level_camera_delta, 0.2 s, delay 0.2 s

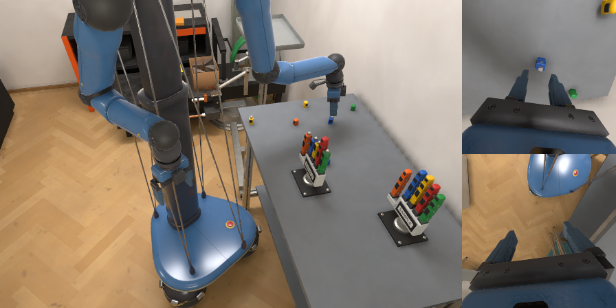R -162 781 605, 0 100 0, 73 0 68, 94. L 456 892 1138, 19 98 -7, 29 1 96, 42. Base. Camera 1770, 1 72 70, 100 -1 0

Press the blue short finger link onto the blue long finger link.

R500500500 L500505501501500500500 B500500500
